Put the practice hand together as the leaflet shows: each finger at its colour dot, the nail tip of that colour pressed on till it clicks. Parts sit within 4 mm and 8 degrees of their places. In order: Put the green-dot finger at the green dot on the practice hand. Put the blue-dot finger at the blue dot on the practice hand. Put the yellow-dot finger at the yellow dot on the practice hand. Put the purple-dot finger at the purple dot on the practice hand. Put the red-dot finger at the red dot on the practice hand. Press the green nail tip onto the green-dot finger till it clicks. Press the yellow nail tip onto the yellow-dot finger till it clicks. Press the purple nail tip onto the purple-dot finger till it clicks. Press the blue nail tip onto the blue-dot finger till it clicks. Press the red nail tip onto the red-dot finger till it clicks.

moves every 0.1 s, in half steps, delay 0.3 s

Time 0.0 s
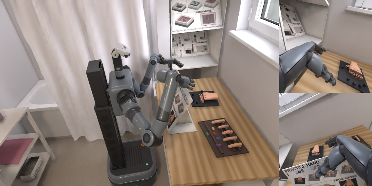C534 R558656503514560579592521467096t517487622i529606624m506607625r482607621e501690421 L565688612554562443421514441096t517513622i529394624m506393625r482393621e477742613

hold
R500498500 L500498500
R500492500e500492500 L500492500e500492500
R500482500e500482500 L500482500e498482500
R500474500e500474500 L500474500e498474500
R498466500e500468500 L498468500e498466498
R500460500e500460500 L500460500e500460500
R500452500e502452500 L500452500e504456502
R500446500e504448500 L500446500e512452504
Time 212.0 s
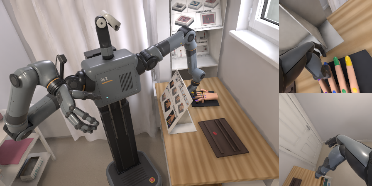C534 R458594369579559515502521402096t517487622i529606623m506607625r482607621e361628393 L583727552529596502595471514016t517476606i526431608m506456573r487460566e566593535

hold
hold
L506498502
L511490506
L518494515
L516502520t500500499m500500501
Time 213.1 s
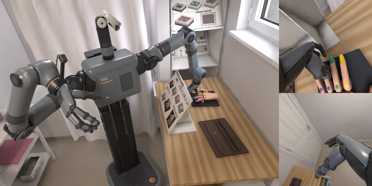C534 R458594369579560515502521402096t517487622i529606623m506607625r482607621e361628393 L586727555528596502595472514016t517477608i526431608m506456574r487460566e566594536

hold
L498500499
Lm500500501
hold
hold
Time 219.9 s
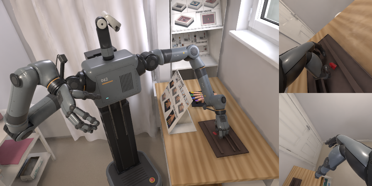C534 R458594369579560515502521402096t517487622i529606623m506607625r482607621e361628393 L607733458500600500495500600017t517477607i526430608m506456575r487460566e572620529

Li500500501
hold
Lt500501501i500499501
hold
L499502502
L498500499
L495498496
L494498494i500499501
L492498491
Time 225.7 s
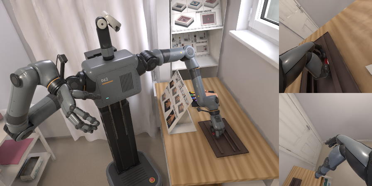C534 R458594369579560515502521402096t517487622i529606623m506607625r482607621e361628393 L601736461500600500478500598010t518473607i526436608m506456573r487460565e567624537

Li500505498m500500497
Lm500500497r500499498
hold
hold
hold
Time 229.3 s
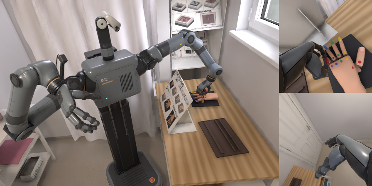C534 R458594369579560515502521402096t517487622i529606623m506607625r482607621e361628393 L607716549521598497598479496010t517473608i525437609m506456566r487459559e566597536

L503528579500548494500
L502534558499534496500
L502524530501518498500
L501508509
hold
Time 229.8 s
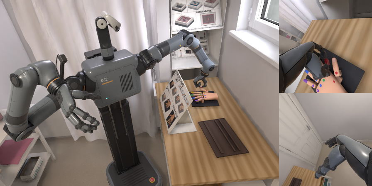C534 R458594369579559515502521402096t517487622i529606623m506607625r482607621e361628393 L608719575523596485581473447010t517473608i525437609m506456566r487459559e565600540

Lt501498499i500503499m500500501
Lr500500501
Lm500500502
Li500503498
hold
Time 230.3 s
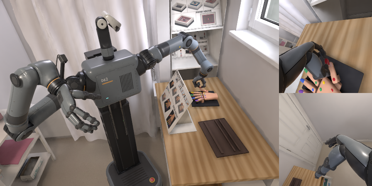C534 R458594369579560515502521402096t517487622i529606623m506607625r482607621e361628393 L608722579522596483576472441010t517473608i525437609m506456566r487459559e564603542

hold
L503502499500504500500
L504502501500506500500
L506504502498508499500
L506504502498508499500
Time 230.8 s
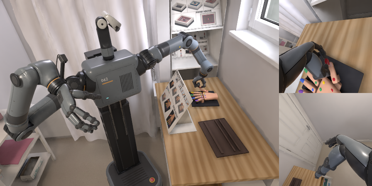C534 R458594369579560515502521402096t517487622i529606623m506607625r482607621e361628393 L608722579522596483576472441010t517473608i525437609m506456568r487458560e564603542

L504504501500508500500
L504504499500506500500
L502506501500504500500
L500508500
L498510499
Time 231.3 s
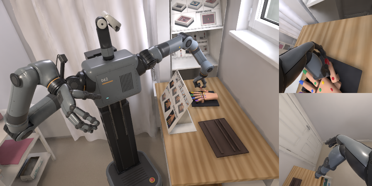C534 R458594369579560515502521402096t517487622i529606623m506607625r482607621e361628393 L609723579521596481572472436010t517473608i525437609m506456568r487458560e564605543

L498510499
L500506500
L500502500
hold
hold
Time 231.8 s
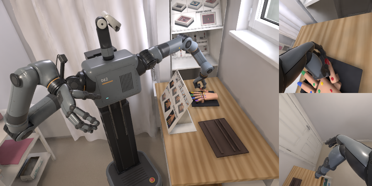C534 R458594369579560515502521402096t517487622i529606623m506607625r482607621e361628393 L610726579521596481570472435010t517473608i525437609m506456568r487458560e564607544

L498502499
L498504499
hold
hold
Li500502499r500500501
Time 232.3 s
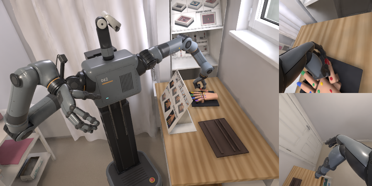C534 R458594369579560515502521402096t517487622i529606623m506607625r482607621e361628393 L610726579521596481570472435010t517473608i525437609m506456568r487458560e564607544

Lt500499500i500501500r500500501
Lt500501500i500499500r500500499
Lt500502500r500500499
Lt500503500i500497500
L500500500t500503500i500497500
Lt500504501i500496500
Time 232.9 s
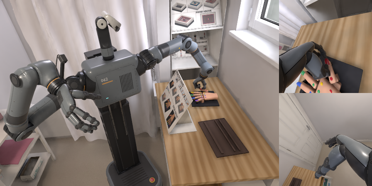C534 R458594369579560515502521402096t517487622i529606623m506607625r482607621e361628393 L609726579521596481570472435010t517473608i525437609m506456568r487458560e563607544

Lt500504500
Lt500501500i500497500m500500503r500501503
L500498500t500499499m500500505r500501505
L499496502i500499500m500500505r500501505
L498494506m500500504r500500504
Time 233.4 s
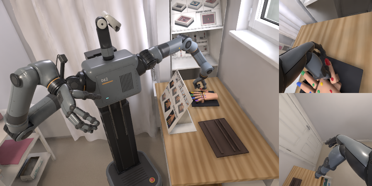C534 R458594369579560515502521402096t517487622i529606623m506607625r482607621e361628393 L609726579521596481570472435018t517478608i526432609m506456568r487459560e563607544

L497492509
L496496511
L496502513
L497510509
L499514504
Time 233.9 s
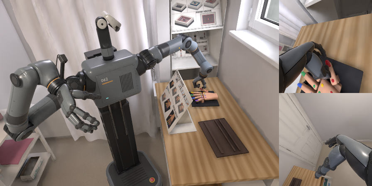C534 R458594369579560515502521402096t517487622i529606623m506607625r482607621e361628393 L609725580521596481570472435017t517477607i526431609m506456574r487460566e563606544

L500514500
L500510500
L498510499t500500501
Lt500500502
L497508501
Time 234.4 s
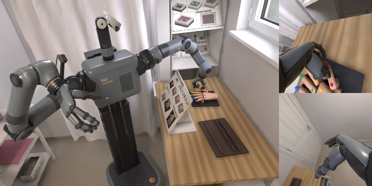C534 R458594369579559515502521402096t517487622i529606623m506607625r482607621e361628393 L609727582521596481570472435016t517476606i526431609m506456574r487459566e563609545

L497508503
L497510501
L498510499t500501502
Lt500501503
hold
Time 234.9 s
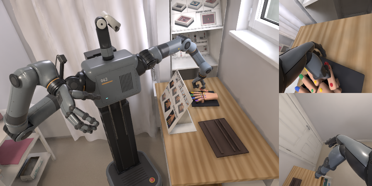C534 R458594369579559515502521402096t517487622i529606623m506607625r482607621e361628393 L608727582521596481570471435016t517476607i526431609m506456574r487459566e563609545

hold
L501498492
L501490485
L499494477
L492502472
L492508480t500499499
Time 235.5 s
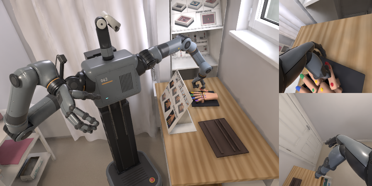C534 R458594369579559515502521402096t517487622i529606623m506607625r482607621e361628393 L608726581521596481570471435016t517477609i526431609m506456574r487459566e563608545

L496512492t500500498
L502510501
L505504504t500500499
hold
hold
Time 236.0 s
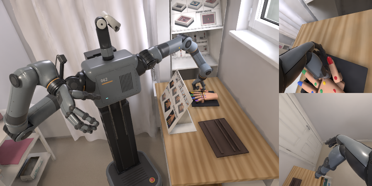C534 R458594369579559515502521402096t517487622i529606623m506607625r482607621e361628393 L607728577521596481570472435016t517476608i526431609m506456574r487459566e564606543

hold
L498500499
L500498500
L500480500
L499462502
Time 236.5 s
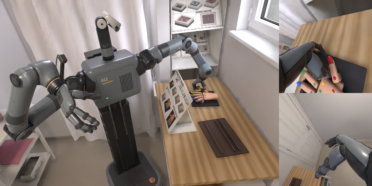C534 R458594369579560515502521402096t517487622i529606623m506607625r482607621e361628393 L608728577521596481570472435016t517476607i526431609m506456574r487459566e564607544

L513464513
L527482526
L532502530
L525520525
L514528515
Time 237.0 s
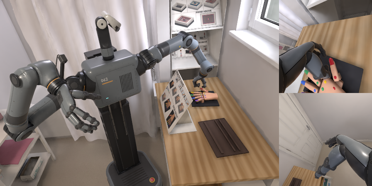C534 R458594369579559515502521402096t517487622i529606623m506607625r482607621e361628393 L609721579521596481570472435016t517476607i526431609m506456574r487459566e564602542

L503528503
L495518496
L494508494
L493504496
hold
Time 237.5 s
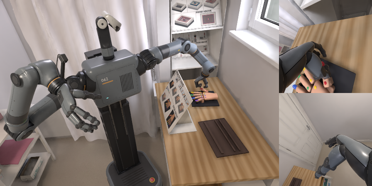C534 R458594369579560515502521402096t517487622i529606623m506607625r482607621e361628393 L614727583521596480570472435016t517476607i526431609m506456574r487459566e562613546

L498500499
hold
hold
L500476500
L499452497500496500500
